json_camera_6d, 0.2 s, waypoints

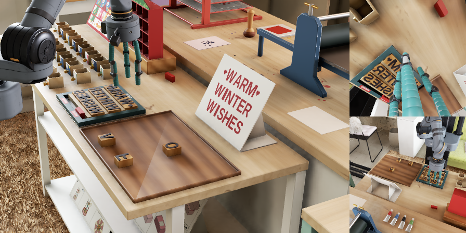R -149 -119 1826, 4 88 47, 85 -27 45, 62. Base. Camera 766, 1 -90 -44
{"arm": {"position": [-0.149, -0.119, 1.826], "rotation": [-0.522, -0.384, 0.762, 0.852, -0.273, 0.446], "gripper": 0.062}, "base": [0.000, 0.000, 0.000]}

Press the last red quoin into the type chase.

{"arm": {"position": [-0.103, -0.140, 1.871], "rotation": [-0.537, -0.383, 0.752, 0.843, -0.273, 0.463], "gripper": 0.062}, "base": [0.000, 0.000, 0.000]}
